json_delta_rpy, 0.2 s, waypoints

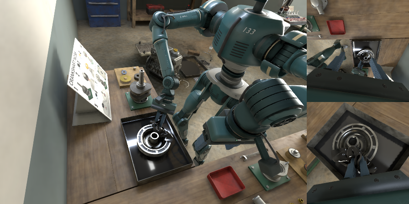R 502 70 74, 41 35 -84, 64 -77 0, 13. L 534 346 334, -8 -19 -98, 91 -42 0, 76. Base. Camera 819 443 699, -42 -58 -70, -86 49 11

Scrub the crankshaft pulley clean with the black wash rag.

{"right": {"position": {"x": 89.3, "y": -5.0, "z": 0.0}, "rotation": {"roll": -0.8, "pitch": 0.5, "yaw": -0.5}, "grip": 0.07}, "left": {"position": {"x": 0.9, "y": -0.5, "z": -0.9}, "rotation": {"roll": 0.0, "pitch": 0.1, "yaw": 0.0}}, "base": {"forward": 0.2, "left": -0.3, "turn_left": 0.0}}
